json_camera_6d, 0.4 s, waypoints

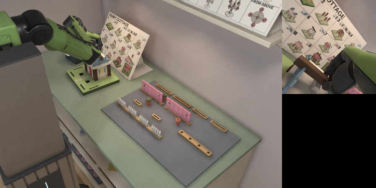R -265 -255 1635, 16 86 48, 85 -36 37, 5, tips 16 34 124, 25 53 126, 7 54 125, -10 43 56. Base. Camera 1859, 1 -77 -64
{"arm": {"position": [-0.265, -0.255, 1.635], "rotation": [-0.497, -0.351, 0.794, 0.854, -0.363, 0.374], "gripper": 0.005, "thumb": [0.016, 0.034, 0.124], "index": [0.025, 0.053, 0.126], "middle": [0.007, 0.054, 0.125], "ring": [-0.010, 0.043, 0.056]}, "base": [0.000, 0.000, 0.000]}

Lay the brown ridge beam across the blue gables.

{"arm": {"position": [-0.265, -0.255, 1.635], "rotation": [-0.504, -0.348, 0.790, 0.849, -0.367, 0.380], "gripper": 0.011, "thumb": [0.016, 0.030, 0.125], "index": [0.025, 0.057, 0.126], "middle": [0.007, 0.058, 0.126], "ring": [-0.010, 0.042, 0.057]}, "base": [0.000, 0.000, 0.001]}
